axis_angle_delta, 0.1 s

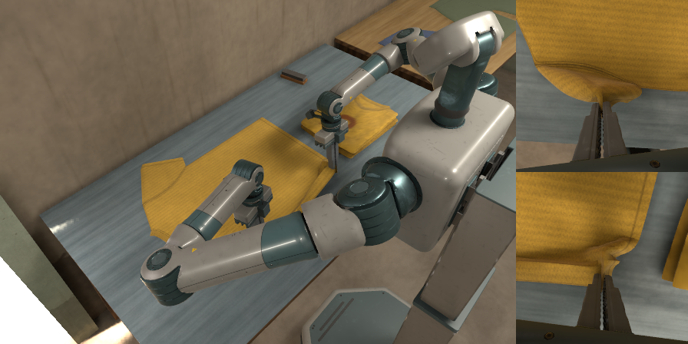R 428 -214 61, -17 1 -99, -5 -100 0, 5. L 388 226 116, -12 -2 -99, 18 -98 0, 5. Base. Camera -130 748 1185, 48 -49 -73, -74 -68 -3

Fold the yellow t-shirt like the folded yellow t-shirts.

right position: 1.7 -0.1 0.8; rotation: -0.02 1.00 0.01 2.3; gripper: 0.0
left position: 3.6 -0.2 1.7; rotation: -0.06 0.35 -0.94 4.8; gripper: 0.6
base: 0.0 0.0 0.0
